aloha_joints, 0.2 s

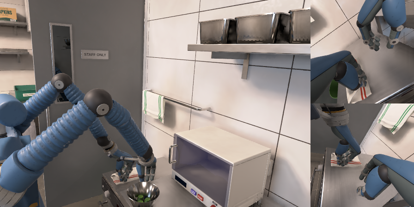R joints 138 11 11 103 57 -18 -105, 699 -146 90, 3 4 -100, 64 76 6, 30, tips 26 47 198, 37 103 199, 7 103 199, -22 104 194. L joints 142 -19 18 110 74 12 -50, 645 19 32, -6 0 -100, -100 1 6, 0, tips 25 -62 199, 36 -83 201, 7 -81 199, -22 -81 193. Torso joints 89. Camera 90 -1157 859, 54 81 -23, 84 -54 4
[2.477, -0.340, 0.321, 1.926, 1.293, 0.208, -0.874, 0.00, 0.025, -0.062, 0.199, 0.036, -0.083, 0.201, 0.007, -0.081, 0.199, -0.022, -0.081, 0.193, 2.406, 0.198, 0.194, 1.796, 1.004, -0.316, -1.841, 0.20, 0.026, 0.047, 0.198, 0.037, 0.103, 0.199, 0.007, 0.103, 0.199, -0.022, 0.104, 0.194, 0.089]

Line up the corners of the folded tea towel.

[2.500, -0.323, 0.330, 1.938, 1.355, 0.209, -0.944, 0.00, 0.030, -0.098, 0.185, 0.035, -0.062, 0.193, 0.008, -0.074, 0.196, -0.022, -0.081, 0.193, 2.407, 0.199, 0.194, 1.797, 1.004, -0.315, -1.841, 0.20, 0.027, 0.046, 0.198, 0.037, 0.103, 0.199, 0.007, 0.103, 0.199, -0.022, 0.104, 0.194, 0.089]
